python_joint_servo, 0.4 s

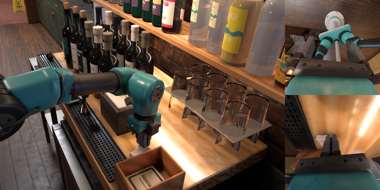R joints 16 28 76 -20 73 -83, 605 -556 38, -1 0 -100, 96 -29 -1, 5. L joints -60 18 81 -10 98 30, 361 -69 316, 0 0 -100, -51 -86 0, 94. Camera 84 -852 577, 74 43 -52, 53 -85 4
right.servo_j([0.271, 0.482, 1.319, -0.354, 1.276, -1.455])
right.gripper.move(0.005)
left.servo_j([-1.046, 0.320, 1.419, -0.174, 1.706, 0.519])
left.gripper.move(0.094)

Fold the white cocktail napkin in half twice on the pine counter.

right.servo_j([0.277, 0.491, 1.338, -0.356, 1.247, -1.450])
right.gripper.move(0.002)
